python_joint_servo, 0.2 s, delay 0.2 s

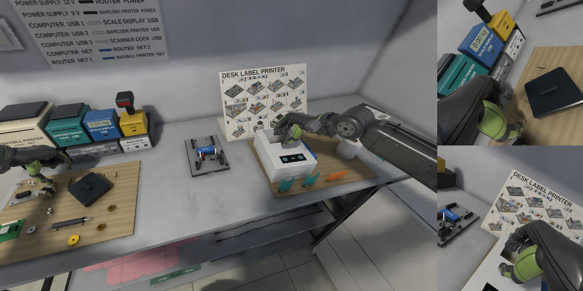R joints 67 59 -67 99 75 -41 22, 575 -215 972, 16 31 -94, 91 32 26, 30, tips 15 24 124, 21 69 126, 4 69 125, -12 70 122, -28 72 109. L joints 78 85 -88 80 113 -48 -38, 466 525 909, 0 0 -100, -92 39 0, 30, tips 15 -15 124, 15 -78 125, 7 -43 75, -10 -40 66, -21 -39 59. Torso joints 407. Base. Head 0 44. Camera 105 1 1380, 72 0 -69, 0 -100 0
right.servo_j([1.174, 1.036, -1.171, 1.726, 1.304, -0.714, 0.384])
right.gripper.move(0.030)
right.move_thumb(0.015, 0.024, 0.124)
right.move_index(0.021, 0.069, 0.126)
right.move_middle(0.004, 0.069, 0.125)
right.move_ring(-0.012, 0.070, 0.122)
right.move_little(-0.028, 0.072, 0.109)
left.servo_j([1.359, 1.477, -1.533, 1.391, 1.968, -0.845, -0.665])
left.gripper.move(0.030)
left.move_thumb(0.015, -0.015, 0.124)
left.move_index(0.015, -0.078, 0.125)
left.move_middle(0.007, -0.043, 0.075)
left.move_ring(-0.010, -0.040, 0.066)
left.move_little(-0.021, -0.039, 0.059)
torso.move(0.407)
base.move(0.000, 0.000, 0.000)
head.move(0.001, 0.760)

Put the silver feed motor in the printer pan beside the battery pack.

right.servo_j([1.174, 1.036, -1.171, 1.725, 1.305, -0.714, 0.383])
right.move_thumb(0.015, 0.024, 0.125)
left.servo_j([1.294, 1.515, -1.534, 1.266, 2.018, -0.783, -0.670])
left.move_middle(0.007, -0.043, 0.074)
head.move(0.003, 0.759)
